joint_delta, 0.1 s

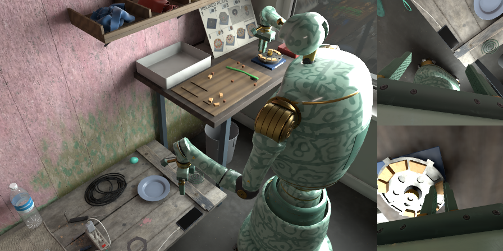R joints 68 57 -28 57 105 -132 -47, 534 -586 874, 0 1 -100, 99 -15 0, 15. L joints 14 6 4 102 54 -131 73, 422 292 630, 0 0 -100, 47 -88 0, 110. Torso joints 230. Base. Camera -139 991 1746, 46 -60 -66, -80 -61 0

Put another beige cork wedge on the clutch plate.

R502498497496496499499514 L500500500500500499501500 B500500500
